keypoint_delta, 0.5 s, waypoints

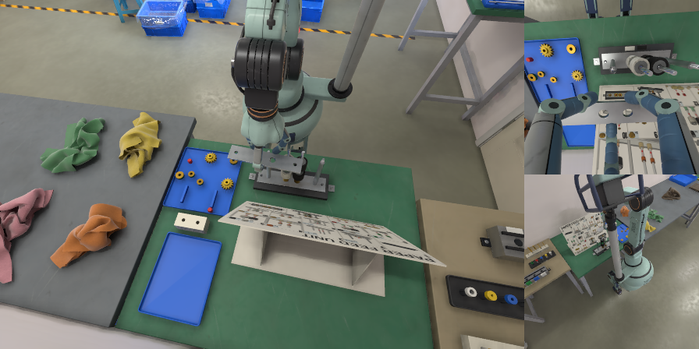R -10 505 334, -1 100 -1, 72 0 -69, 49, tips 0 -31 146, 27 14 146, -32 18 147. Base. Camera 1484, -2 88 48, 100 3 0

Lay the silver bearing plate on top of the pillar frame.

R578495509510501491494501513t500500500i498502500m505496499 B500500500
